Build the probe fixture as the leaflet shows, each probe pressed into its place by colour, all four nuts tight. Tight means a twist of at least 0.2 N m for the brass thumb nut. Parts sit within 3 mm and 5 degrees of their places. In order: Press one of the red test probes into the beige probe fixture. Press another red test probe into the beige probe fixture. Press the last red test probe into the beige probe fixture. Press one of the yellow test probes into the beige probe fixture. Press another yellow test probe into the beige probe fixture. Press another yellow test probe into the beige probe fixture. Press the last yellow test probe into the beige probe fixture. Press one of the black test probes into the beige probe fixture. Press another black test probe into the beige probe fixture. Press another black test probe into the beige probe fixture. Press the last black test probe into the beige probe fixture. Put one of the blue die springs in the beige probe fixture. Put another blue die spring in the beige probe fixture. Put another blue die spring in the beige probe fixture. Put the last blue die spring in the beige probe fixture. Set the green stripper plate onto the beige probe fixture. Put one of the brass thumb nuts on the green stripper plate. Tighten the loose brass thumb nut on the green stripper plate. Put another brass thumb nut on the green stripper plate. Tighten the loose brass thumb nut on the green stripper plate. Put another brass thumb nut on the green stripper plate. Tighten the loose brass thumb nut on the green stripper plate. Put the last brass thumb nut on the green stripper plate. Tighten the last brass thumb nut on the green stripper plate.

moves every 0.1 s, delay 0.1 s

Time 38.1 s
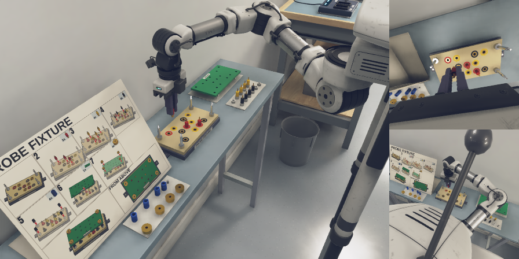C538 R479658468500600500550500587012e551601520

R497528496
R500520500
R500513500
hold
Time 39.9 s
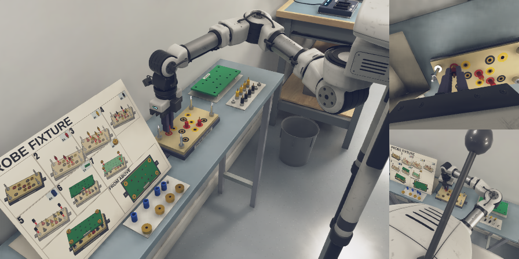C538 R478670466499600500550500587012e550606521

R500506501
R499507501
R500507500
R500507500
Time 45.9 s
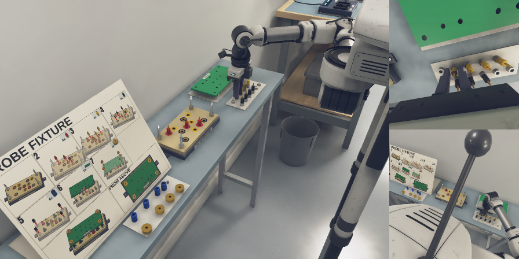C538 R540676528499600500550500587020e631617532

R500500500500500500480
hold
hold
hold
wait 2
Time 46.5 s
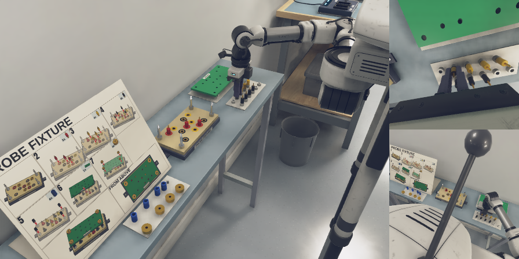C538 R540676528500600500550500587012e631617532

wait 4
R500496500
R500492500
R500484499
R499477499
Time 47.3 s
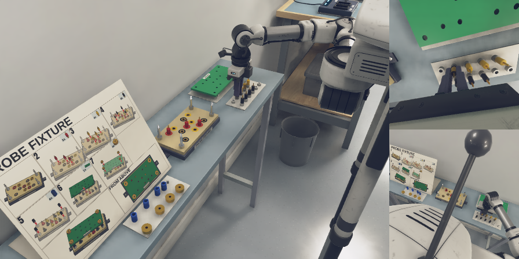C538 R540674527499600500550500587012e631615532

R499470500
R498465500
R490463495
R481466488
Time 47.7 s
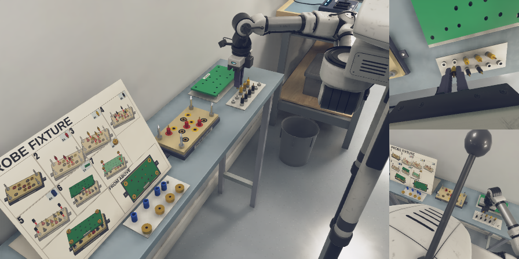C538 R539661527499600500550500587012e629608532

R471478480
R465490474
R462498471
R462500470
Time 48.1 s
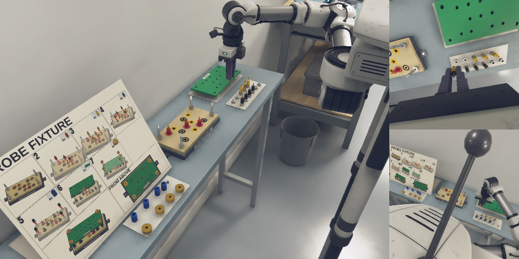C538 R527653519500600500550500587012e614603534

R460500470
R458499469
R458498469
R460498469
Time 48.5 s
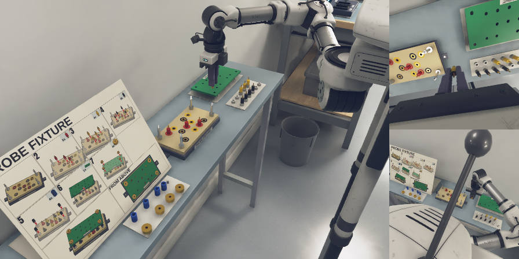C538 R511653506500600500550500587012e594600535

R463500469
R466505470
R475517477
R485527486
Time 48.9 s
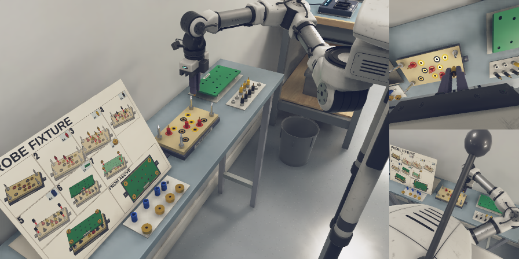C538 R496654494500600500550500587012e577600532

R493530494
R497527499
R499519500
R500513500
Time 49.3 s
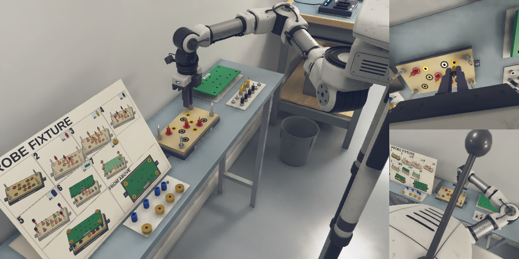C538 R493665491500600500550500587012e574605532

R500506500
hold
hold
hold
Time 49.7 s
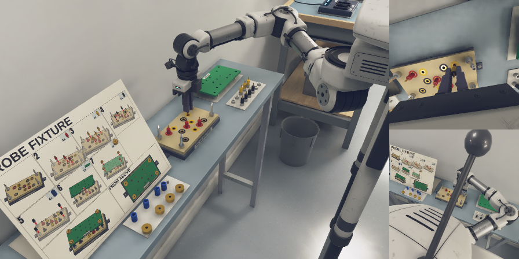C538 R493668491500600500550500587012e574606532

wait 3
R500504501
R500507502
R500508502
R500505501
R501504500
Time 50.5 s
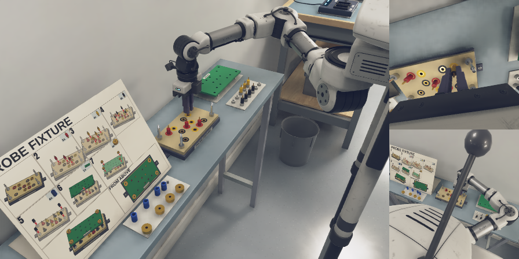C538 R493670492500600500550500587012e574607533

R501505500
R501507500
R501507501
R501507501
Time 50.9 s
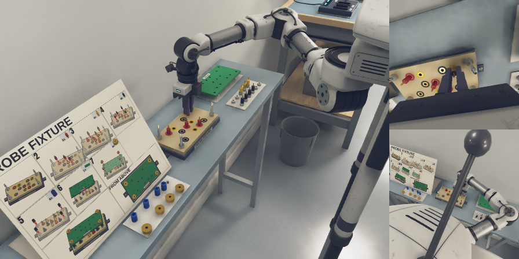C538 R493671492499600500550501587012e574608533

R501508501
R501509500
R501509500
R502508500
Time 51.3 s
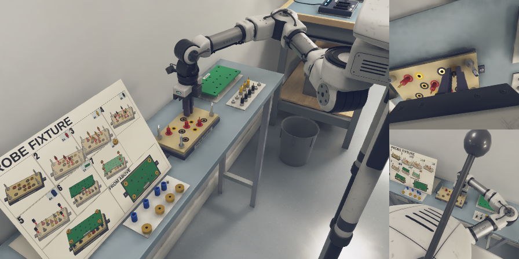C538 R493673492499600500550501587012e574609533

R502510500
hold
hold
hold
hold
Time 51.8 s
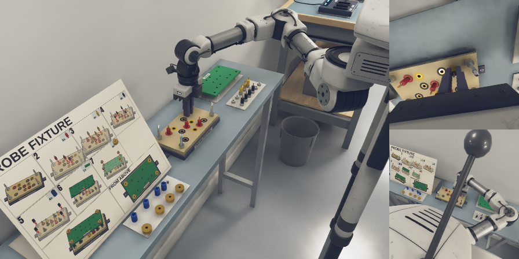C538 R493673492498600500550501587012e574609533

hold
R502507500
R502505500
R502503500
R502502500
R502501500
hold
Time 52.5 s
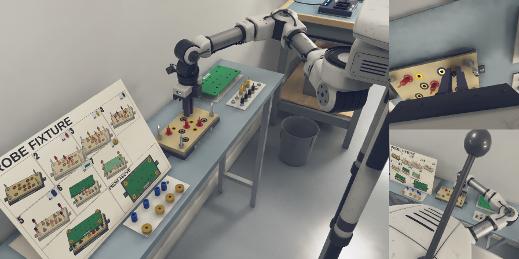C538 R493673492499600500550501587012e574609533

hold
hold
hold
R502502500
R501503500500500499514
R501503500500500499508
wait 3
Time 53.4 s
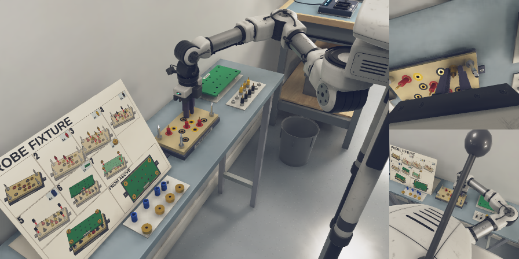C538 R494674492499600500550500587020e574609533

hold
R500496500
R501491500
R501483500
R501476499
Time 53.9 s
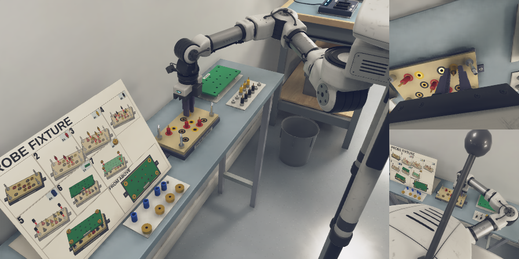C538 R494670492499600500550500587020e575607533

R503468501
R508465504
R520473515
R531485527
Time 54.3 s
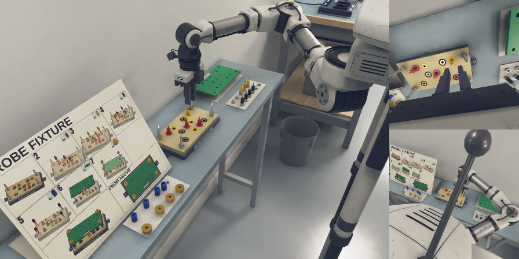C538 R498657494499600500550500587020e580601533

R538495534
R539499535
R539500535
R540500536
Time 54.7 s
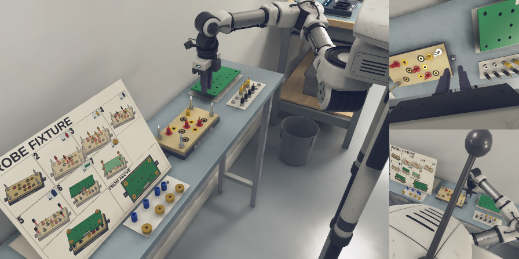C538 R513656508499600500550501587020e600603535

R541500536e549502497
R540500536
R540498536
R540498536
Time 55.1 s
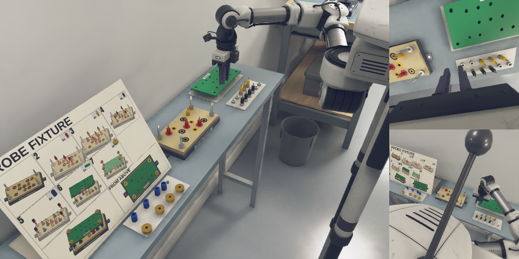C538 R530656523499600500550501587020e620605534

R539505534
R535515529
R523528519
R512536509
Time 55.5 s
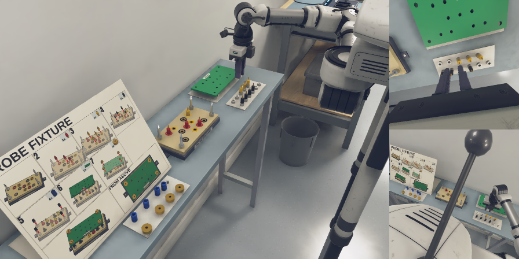C538 R543661534499600500550501587020e634610530

R504536502
R501529501
R499520500
R499513500
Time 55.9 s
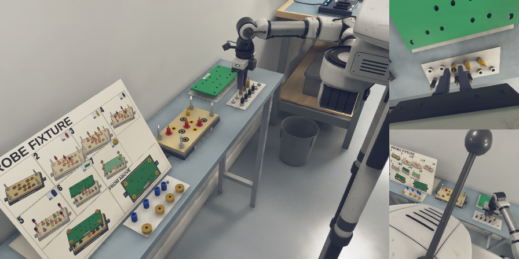C538 R544673535499600500550500587020e635616530

hold
R500502500
hold
R500500500500500500480
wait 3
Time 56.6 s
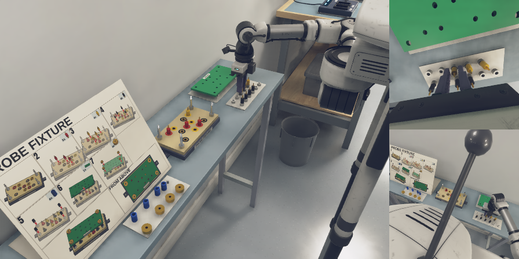C538 R544675535499600500550500587020e635617531

hold
hold
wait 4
R500497500
R500493499
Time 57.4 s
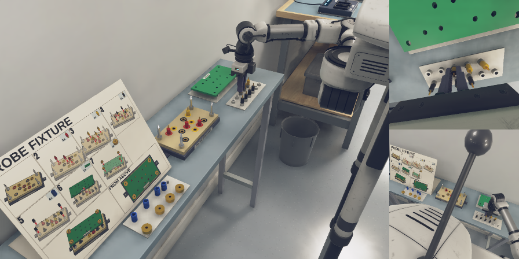C538 R544675535499600500550500587012e635616531

R500485500
R500478500
R500470501
R498464499
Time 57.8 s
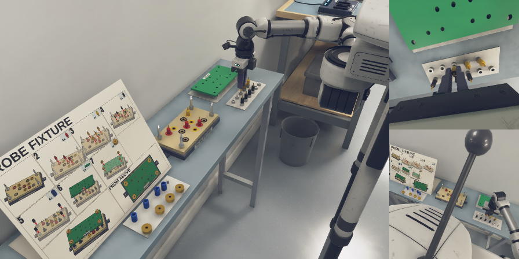C538 R544668535499600500550500587012e635612530

R491462491
R482466481
R474479471
R470493465
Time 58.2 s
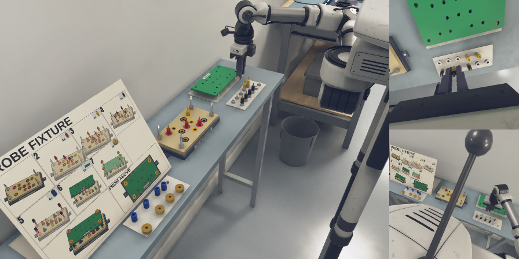C538 R539654530499600500550500587012e628604531

R468501463
R467502463
R466501462
R466500462
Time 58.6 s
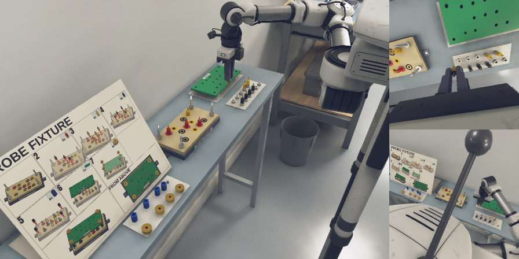C538 R526653515500600500550500587012e612602534

R466499463
R467499463
R467499462
R467498461
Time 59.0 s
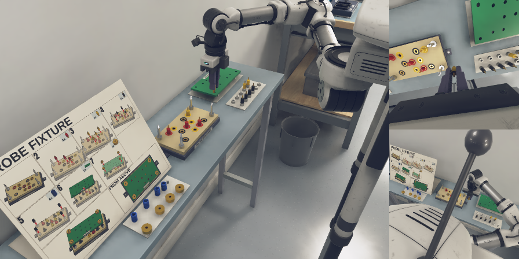C538 R513653500500600500550500587012e594599534

R467500461e454491491
R469506463
R476517472
R484526481
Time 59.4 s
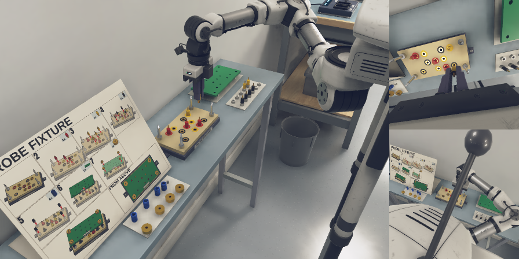C538 R500655484500600500550500587012e576597530

R492530491
R497528496
R499520500
R499512500
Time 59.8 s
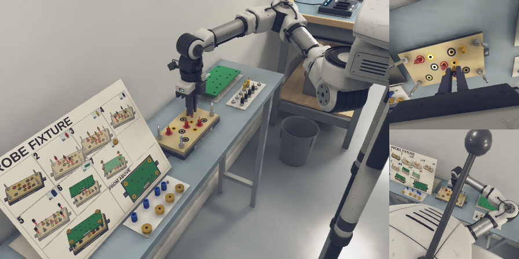C538 R497666481500600500550500587012e572602531

R499506500
R500502500
hold
hold
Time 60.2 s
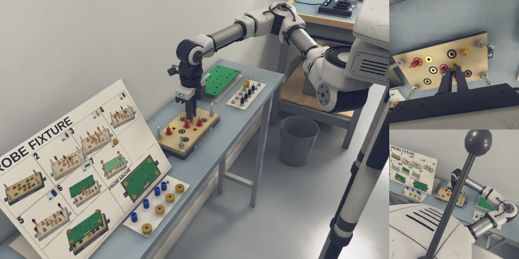C538 R496668481499600500550500587012e572603531

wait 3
R499500502
R498501503
R499501503
hold
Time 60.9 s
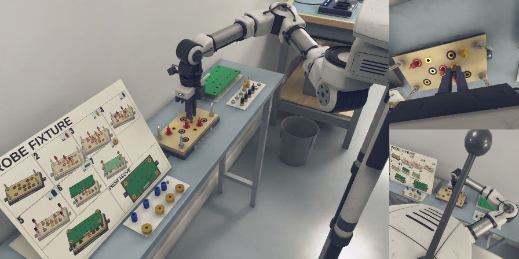C538 R496668482500600500550500587012e572603531

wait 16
R500500499
R500501499
R500502499
R500503500
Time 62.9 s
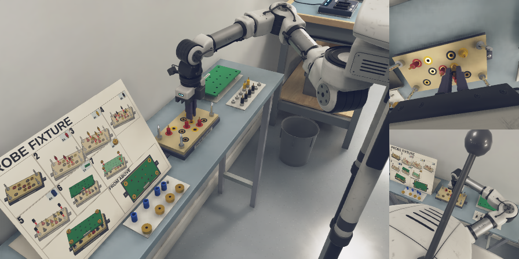C538 R496669481499600500550500587012e572603531

hold
R500502501
R500503501
hold
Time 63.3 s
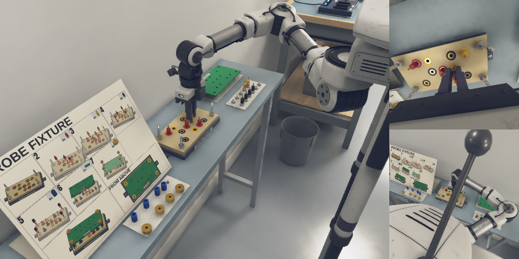C538 R496669481500600500550500587012e572604531

hold
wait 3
R500503501
R499505501
R499507501
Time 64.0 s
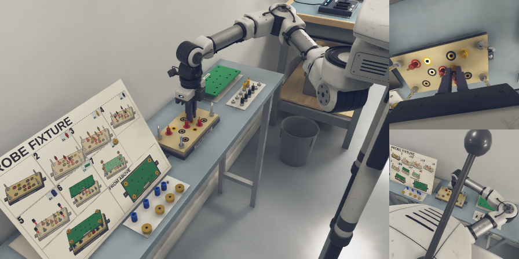C538 R496670481499600500550501587012e572604531

R499507501
R499507501
R499508501
R499508500
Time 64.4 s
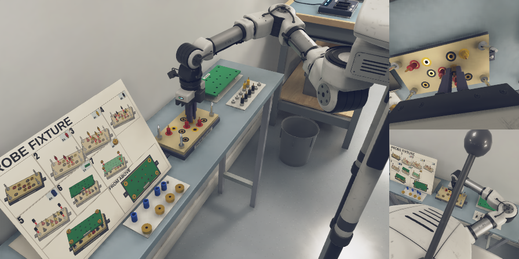C538 R496672481500600500550500587012e571605531

R499507500
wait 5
R499504500
R499502500
R499500500
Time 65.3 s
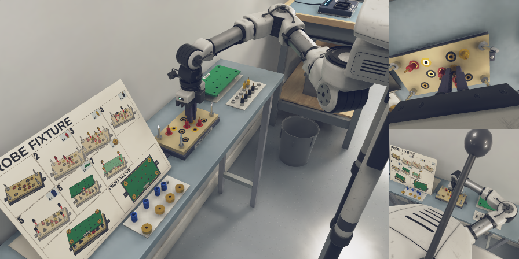C538 R496672481500600500550500587012e571605531

R499499500
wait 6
R500500500500500501514
R500500500500500501507
R500500500500500500500
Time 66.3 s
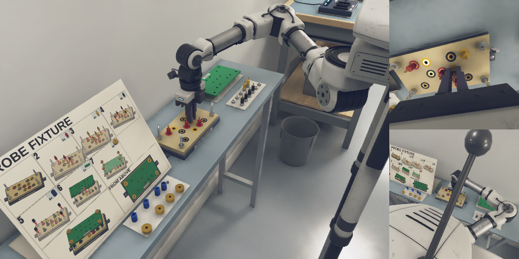C538 R496672481499600500550500587012e571605531

hold
hold
hold
hold
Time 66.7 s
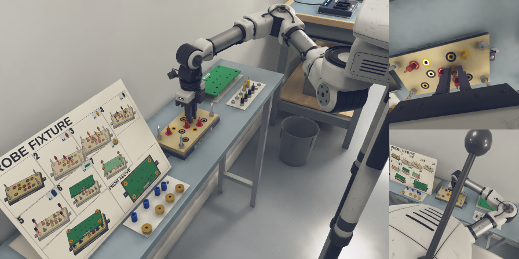C538 R496672481500600500550500587019e571605531

hold
R500496500
R500491500
R500483500
R501477502
R505471507
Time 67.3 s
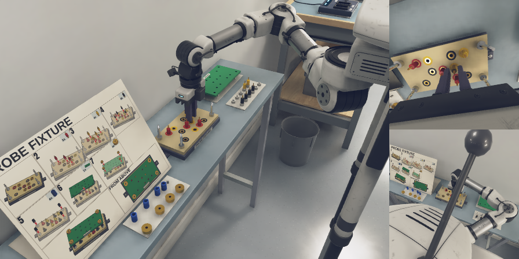C538 R496667481500600500550500587019e572602531

R510470514
R520478525
R528489534500500500504
R534497539
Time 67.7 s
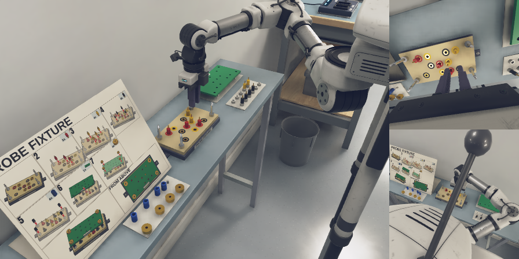C538 R502657489499600500550500587019e584599533

R535500540
R535501540
R536501539
R536501539
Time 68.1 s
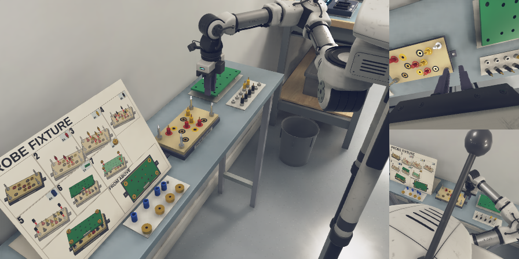C538 R516657505499600500550501587023e604601535

R535501539
R535500539
R535499540e541503492
R535500541
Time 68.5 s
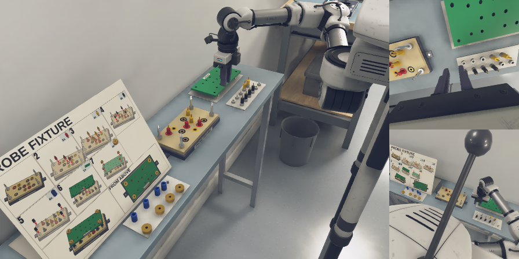C538 R530657521499600500550501587023e622604533

R534502541
R534508539
R532515536
R522526525
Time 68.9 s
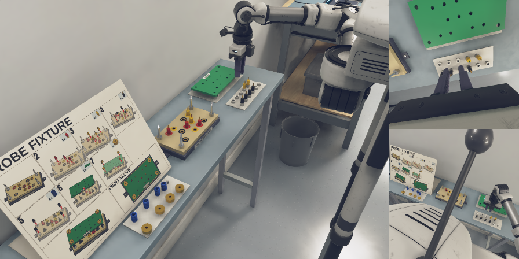C538 R544659537499600500550501587023e636608529

R511535513
R503535504
R501529501
R500519500
